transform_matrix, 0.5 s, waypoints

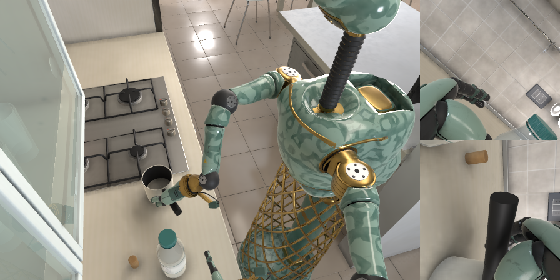R 492 -29 90, 14 -59 -80, 97 23 0, 49, tips 13 9 105, 18 70 105, 4 70 105. L 468 231 167, 46 -89 0, -89 -46 3, 81, tips 13 11 103, 18 -89 104, 3 -90 106. Camera 491 481 910, -17 -64 -75, -97 26 0
right matrix: -0.186 0.973 0.136 0.492 0.777 0.231 -0.586 -0.029 -0.601 -0.003 -0.799 0.090; gripper: 0.049; thumb: 0.013 0.009 0.105; index: 0.018 0.070 0.105; middle: 0.004 0.070 0.105
left matrix: 0.030 -0.887 0.462 0.468 0.018 -0.461 -0.887 0.231 0.999 0.035 0.002 0.167; gripper: 0.081; thumb: 0.013 0.011 0.103; index: 0.018 -0.089 0.104; middle: 0.003 -0.090 0.106

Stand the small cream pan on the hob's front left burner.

right matrix: -0.208 0.965 0.158 0.500 0.768 0.262 -0.585 -0.033 -0.606 0.000 -0.796 0.085; thumb: 0.013 0.008 0.105; middle: 0.004 0.069 0.105
left matrix: 0.029 -0.886 0.462 0.468 0.018 -0.462 -0.887 0.232 0.999 0.035 0.003 0.167; index: 0.017 -0.089 0.104
